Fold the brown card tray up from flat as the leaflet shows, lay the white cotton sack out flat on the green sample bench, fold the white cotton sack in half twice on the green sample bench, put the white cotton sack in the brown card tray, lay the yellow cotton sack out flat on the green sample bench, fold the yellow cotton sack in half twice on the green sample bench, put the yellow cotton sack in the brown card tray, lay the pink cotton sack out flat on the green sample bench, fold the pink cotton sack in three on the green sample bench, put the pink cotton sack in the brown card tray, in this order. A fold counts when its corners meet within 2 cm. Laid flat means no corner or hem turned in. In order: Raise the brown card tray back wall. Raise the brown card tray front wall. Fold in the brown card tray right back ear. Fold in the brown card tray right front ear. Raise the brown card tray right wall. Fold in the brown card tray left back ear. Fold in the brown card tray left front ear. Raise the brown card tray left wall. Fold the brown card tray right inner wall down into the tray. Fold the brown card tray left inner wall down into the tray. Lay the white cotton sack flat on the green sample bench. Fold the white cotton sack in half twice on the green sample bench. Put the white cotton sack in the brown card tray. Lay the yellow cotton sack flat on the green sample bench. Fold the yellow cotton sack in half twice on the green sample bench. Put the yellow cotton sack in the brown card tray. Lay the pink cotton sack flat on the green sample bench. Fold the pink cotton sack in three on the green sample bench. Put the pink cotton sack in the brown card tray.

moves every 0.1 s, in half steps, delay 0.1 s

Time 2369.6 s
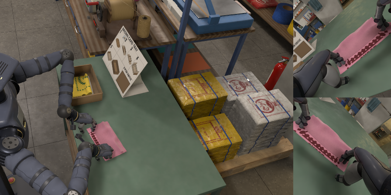C545 R477850478502600504577496564038t515521624i524573625m506574625r490540566l479539560e454783382 L451850521506600501409505460038t515480625i524427625m506427625r490460566l478461559e414769583

R500506500
R500506500
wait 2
Rt500505500i500496500m500495500 L501502502t500496501i500505500m500505500
R503506501 L504502503
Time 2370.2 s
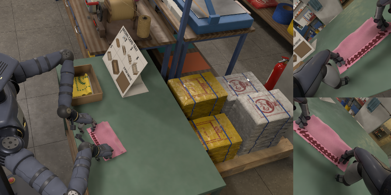C545 R477851478502600504577496564038t515520624i524573625m506573625r490540566l479539560e454783382 L451851521506600501409506460038t515480624i524427625m506427625r490460566l478461559e414769582

R505506504i500495500 L506502504i500505500m500505500
R507506505t500505500i500496500m500496500 L509504504t500494500i500505500m500505500
R506504504t500505500i500496500m500496500 L509504504t500494500i500505500m500505500
R506504504i500495500m500496501 L509504504t500494500i500505500m500505500
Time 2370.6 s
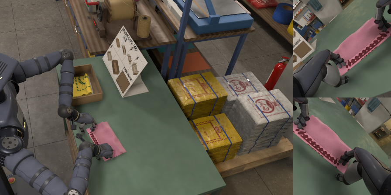C545 R478851479502600504577496564028t515524625i524567625m506567625r490540566l479539560e455783382 L451850521505600501409505460028t515477625i524434625m506434625r490460566l478461559e414769583

R507504505t500505500i500496500m500496500 L507504505t500493500i500505500m500505500
R507504505t500505500i500495500m500496500 L506504504t500493499i500505500m500505500
R506506504t500505500i500495500m500496500 L506504504t500493499i500506500m500505500
R506504504t500506500i500495500m500496501 L508504503t500494500i500506500m500505500
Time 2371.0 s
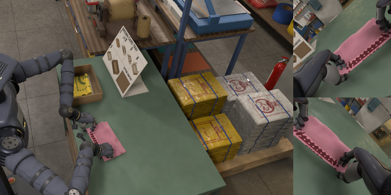C545 R479851480502600504577496564018t515529625i524562625m506561625r490540566l479539560e455783383 L453851522506600501409505460015t515470625i524440626m506440625r490460566l478461559e414769583

R506504504t500506500i500495500m500496501 L506502504t500496500i500506500m500505500
R506506504t500506499i500495500m500496500 L506504504t500495500i500506500m500505500
R505506502t500506499i500495500m500495500 Lt500494499i500506499m500505500
Rt500506499i500495500m500496500 L503504501t500493500i500506499m500505500
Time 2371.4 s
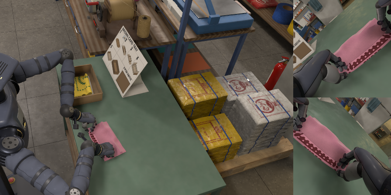C545 R480851481502600504576496564007t515534625i524555625m506556625r490540566l479539560e456783384 L454850523506600501409506460004t515466625i524448626m506446625r490460566l478461559e414769583

Rt500506500i500495500m500496501 Lm500505500
Rt500503499i500495499m500498500 Lt500494498i499501500m500502499
Rt500504499m500499500 Lt501488496i498504498m500505498r500500499l501500499
Rt501509497i499497499m500496498r500500499l500500499 Lt501484495i498506498m499507497r500500497l501500497
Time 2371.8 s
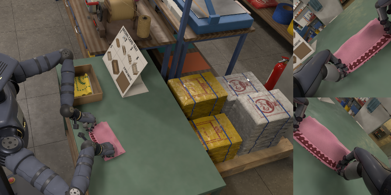C545 R480850481502600504576496564002t515535625i524550625m506553626r490540566l479539560e456783384 L454850523506600501409506460000t515464626i524452625m506448626r490460566l478461559e414769583

Rt501514496i498497499m499494498r500500497l500500497
Rt501517495i498496498m499493497l501500497 Lt502486495i498506497m499506497r500500497
Rt502522492i498493497m499491496r500500497 Lt503481492i496510496m500507496r500500497l501500498
R500504500t502522491i497491496m499490495r500500497l501501497 Lt503479490i496510495m500508495l501499498
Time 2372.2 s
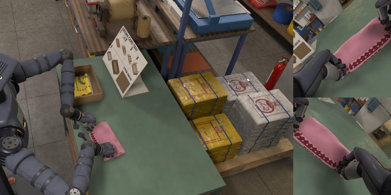C545 R480851481502600504576496564000t515541624i523549625m506549624r490540563l479539557e456783384 L454851523506600501409506460000t515457624i524453624m505453624r490460562l479461556e414769583

L501500502t503480491i496511495r500500497l500499498
R500498500t502519491i497489495r500500497l500500498 L501496502r500500497l500500498
R502484499r500500497l500500498 L500482500l500500498
R502466499t503518492l500500498 L500466500r500499498l500499498
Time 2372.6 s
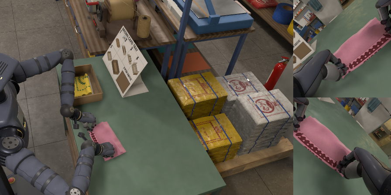C545 R480850481502600504577496564000t515545623i524549625m504547623r490540560l479540554e456783384 L454850523505600501409505460000t516456623i523451625m508453624r490460559l479460553e413769584

R500460500r500501498l500501498 L500462500
R497466499i496490496l500501498 L500468500r499499499l500499499
R500480500r500501499 L500480500r499499499l500499499
Ri496491496r499501499l500501499 Lt501484493i499508496m498505497
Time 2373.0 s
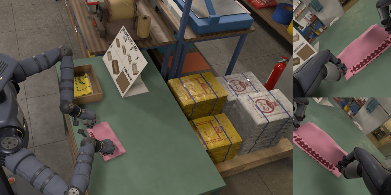C545 R480843480502600504577496564000t515545623i525548625m504547623r490541558l478541552e456780383 L454843523506600501409506460000t516456623i523451625m507453624r490459557l479459552e412764585

Lr500498499
Rr499501499 L500500500t502481492i498509495m498506496
Rr500501499 Lt502481492i497510496m499507496
R495508494t502508496i498498498m501499498r500500501l500499501 L494508496498500501500t501491495i498503498m500500498r500501502l500501501
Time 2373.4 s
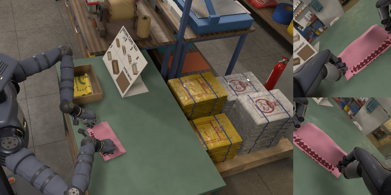C545 R480843480502600504577496564000t515545623i524549625m504548623r490542557l478542551e456780383 L454842523506600501409505460000t515454623i524451625m505453624r490457556l478458551e412764585

R489518488498500501500t501489501i500513501m502514502l501499504 L486518494t500512501i500489501m501484502r500503504l501502503e504506495
R488526486t500474502i501523501m500524502r500499505l500499505 L485528492499500503500t499527502i501475501m501475502r500502508l500501505
R492530488499502503500t500473502i502522500m501519501r500499505l500499504 L490530494t499528503i500477501m501480502l500501504
R496526493i500516500m501516501 L495526498498500501500t500519501i499484499m500485500
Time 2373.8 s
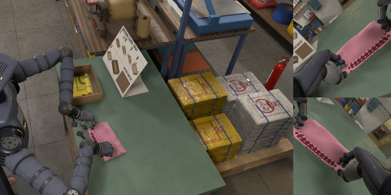C545 R478847478501600503577497564021t515529624i524565626m505565625r490541560l478540555e455781382 L452847521504600500409504460021t515470624i525434626m506434625r490460562l478460555e413766584

R499518498500500500500r500500502l500500502 L498518501r500500502l500500502
R500510500i499503500r500500502 L500510500m500495500r500500502
Rm500502500r500500502l501500502 L500502500i500499500l500500502
R500500500r500500502 L500500500
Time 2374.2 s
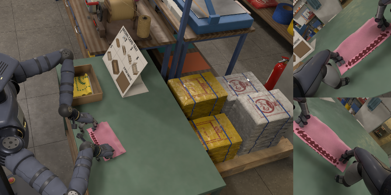C545 R478850478501600503577498564044t515517624i524576626m507576625r490541563l478540558e454783381 L451850521504600499409503460044t515482624i524424625m506424625r490460566l478460558e413769584

Rr500500502
Rl500499501 Ll501500501
hold
Ll501501501
R500502500
R500504500 L500504500
R500506500 L500506500
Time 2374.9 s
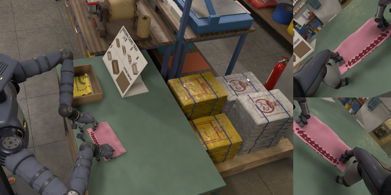C545 R478850478501600503577497564044t515517624i524576626m506576625r490541566l478539559e454783382 L451850521504600499409504460044t515483624i524424625m506424625r490460566l479461560e413769584

R500506500 L500506500
R500508500 L500506500
L500506500
hold
hold
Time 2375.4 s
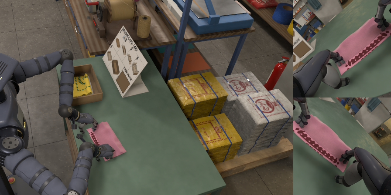C545 R478851478502600503577497564044t515517624i524576625m506576625r490541566l478539559e454784382 L452851521505600500409504460044t515483624i524424625m506424625r490460566l479461560e413769584

Rt500505500i500495500m500496500 L501506502t500495500i500504500m500504501
R504506503 L504506503
R507506505i500495500m500496500 L507506505t500495500i500504500m500504500
R509508504t500504500i500495500m500496500 L507506505t500496500i500504500m500505500
R508506503i500495500m500496501 L507506505t500496500i500504500m500504500
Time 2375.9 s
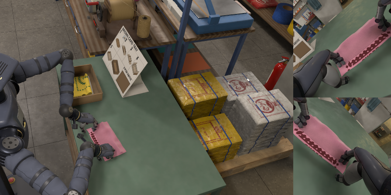C545 R479851479502600504577497564034t515522624i524571625m506570625r490541566l478539559e455784382 L453851522505600499409504460035t515479624i524428625m506429625r490460566l479461560e413769584

R509506504t500504500i500495500m500497501 L508506507t500496500i500504501m500504501
R509506504t500504500i500495500m500496500 L508506507t500495500i500504501m500503501
R509506504t500504500i500496500m500496500 L508506507t500495500i500504500m500503501
R509506504t500504500i500496500m500497501 L508506507t500495500i500506500m500504501
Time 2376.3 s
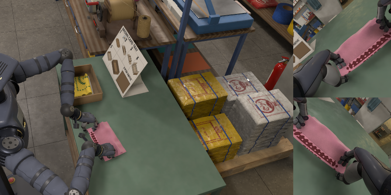C545 R481851480501600503577497564023t515526624i524564625m506564624r490541566l478539559e455784383 L454851523505600499409504460024t515474625i524435626m506435625r490460566l479461560e413769584

R511506503t500504500i500496500m500497501 L509506509t500495500i500505500m500503501
R511506503t500504500i500497501m500497501 L509504509t499495500i500504500m500503501
R511506503t499504500i500497501m500497501 L508506507t499495500i500505500m500503501
R509506504t499505500i500497501m500497501 L508506507t500494500m500504501
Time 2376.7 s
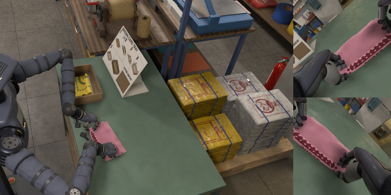C545 R482851481501600503577497564012t516531624i524557625m506558624r490541566l478539559e456784385 L456850524505600499409504460013t515469625i524441625m506441625r490460566l479461560e412769585

R508508503t500505500i500496501m500496501 L507506505t500493499i500504500m500504500
R507508501t500506500i500496501m500496501 L505506504t500491499i500505500m500504500
Rt500507500i500495500m500495500 Lt500496499i500505500m500505500
Rt500508500i500494499m500495500 Li499505500
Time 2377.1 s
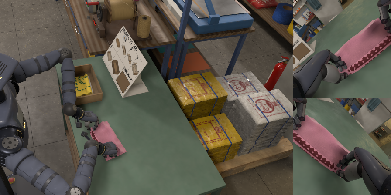C545 R484850481501600503577497564003t515535625i524552626m506553626r490541566l478539559e457784385 L457850524505600499409504460006t515467626i524446626m506446625r490460566l479461560e412769585

Rt500508499m500495500 Li499506499m500505500
R502508499t500509499m500496500 L501508502m500505500
Rt500508498i499499500m500498499 Lm500505500
Rt501512496i498497499m500496498r500500498l501500498 Lt500493498m500500499
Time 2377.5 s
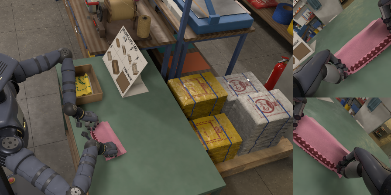C545 R484850481501600503577497564000t515538626i524548625m506549626r490541566l478539559e457784386 L457850525505600499409504460001t515467625i524453625m506451625r490460566l479461560e412769585

Rt501515495i498494498m499495497r500500497 Lt501488497i499503499m500502498r500500498l500500498
Rt501514495m499494497l501501497 Lt501485496i499504498m499503498r500500497
Rr500500497 Ll501500497
Rt502516494i497492497m500495497r500500497l501500498 Lt501487495i498506497m499505498r500500497
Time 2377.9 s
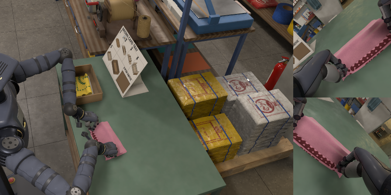C545 R484851481501600503577497564000t515542625i524548625m506547625r490540563l479540557e457784386 L457851525504600499409504460000t515459623i524454624m506452624r490460564l479461558e412769585

Rt503523490i496489495m499492495l500500498 Lt503481492i496509496m499507496r500500497l501499497
R500504500m499491495r500500497l500500498 L498504501r500500497
Rl500500498 L498502501i497510496m500507496r500500497l500500498
R500494500r500501497l500501498 L499494503i498511495r500500497l500500498
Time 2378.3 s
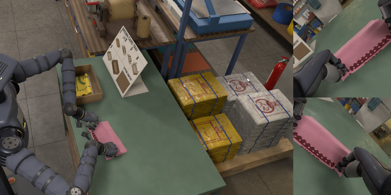C545 R484851481501600503577497564000t515544624i525546624m505546624r490540560l479540555e457784386 L457851525504600499409504460000t514457623i522453625m504453623r490460561l479460555e412769585

R500476500l500501498 L501478502l500500498
R500462500r500501498l500501498 L500464500t503483492i495509496m500508496r500499497l500499498
R500462500r500501499 L499462498
R500472500t502516492r500501499l500501499 L500470500l500499499
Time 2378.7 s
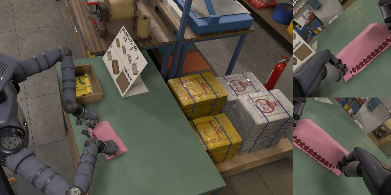C545 R484845481501600503577497564000t515550622i526546624m504543623r490541557l478541552e457782385 L457845525504600499409504460000t515456622i524454624m504454623r490459558l479460552e411767586

R500486500r499501499 Lr499499499l500499499
Rt500498500i497502500m502505501r500500502l501500502 Li498507496m502506497
R500500500r500499504l501499504 Li498507496r500498499
Rt501500500i497500500m502503501r500499505l501498504
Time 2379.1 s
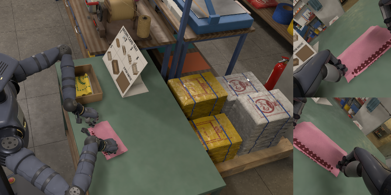C545 R484843481501600503577498564000t515550622i525549625m505545623r490542557l478541552e457780384 L457843525504600499409504460000t514456622i523454624m504454624r490458556l478459551e410764587

Rt502515493i496490496m500494497r500500501l500500501
Ri496488495r500500498l500500498 Li498504498
R501502502t501507496i498495497m500501498r500501499l500500499 Lt503490496i499500499m501501498r499500501l500500501
R502504504t500486502i502511500m501516502r500500502l501499502 L500502500t501508501i501486502m501485501r499501504l501502503
